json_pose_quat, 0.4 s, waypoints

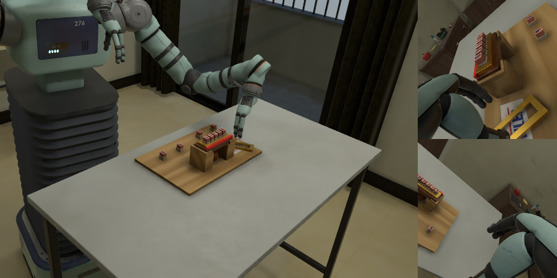R 339 50 1092, 0 0 -100, 100 0 0, 81, tips 13 -10 103, 18 89 104, 3 89 105. L 509 398 852, -1 -1 -100, -66 76 -1, 45, tips 13 -11 105, 18 -68 105, 3 -70 105. Camera 1392 -398 1489, -69 53 -50, 57 82 9
{"right": {"position": [0.339, 0.050, 1.092], "rotation": [0.000, -0.707, -0.707, 0.002], "gripper": 0.081, "thumb": [0.013, -0.010, 0.103], "index": [0.018, 0.089, 0.104], "middle": [0.003, 0.089, 0.105]}, "left": {"position": [0.509, 0.398, 0.852], "rotation": [0.005, 0.350, -0.937, 0.005], "gripper": 0.045, "thumb": [0.013, -0.011, 0.105], "index": [0.018, -0.068, 0.105], "middle": [0.003, -0.070, 0.105]}}

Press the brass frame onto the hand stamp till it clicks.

{"right": {"rotation": [0.001, -0.707, -0.707, 0.001]}, "left": {"position": [0.509, 0.398, 0.825], "rotation": [0.002, 0.346, -0.938, -0.001], "gripper": 0.047, "thumb": [0.013, -0.010, 0.105], "index": [0.018, -0.069, 0.105], "middle": [0.003, -0.069, 0.105]}}
